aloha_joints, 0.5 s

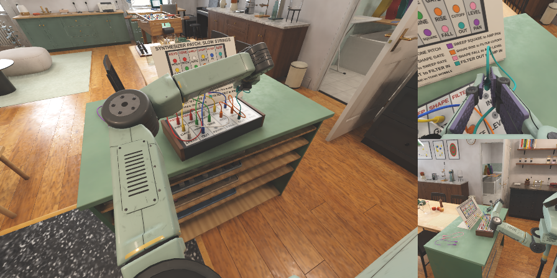R joints -2 105 83 89 120 78 -69, 790 -444 149, 71 -28 -65, -37 -93 0, 10. Torso joints 586. Base. Head -26 43. Camera 231 -36 471, 66 -32 -68, -44 -90 0
[-0.042, 1.837, 1.442, 1.551, 2.101, 1.356, -1.202, 0.09, 0.586, 0.000, 0.000, 0.000, -0.451, 0.747]

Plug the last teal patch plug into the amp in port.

[-0.036, 1.806, 1.492, 1.575, 2.166, 1.358, -1.278, 0.00, 0.586, 0.000, 0.000, 0.000, -0.451, 0.747]
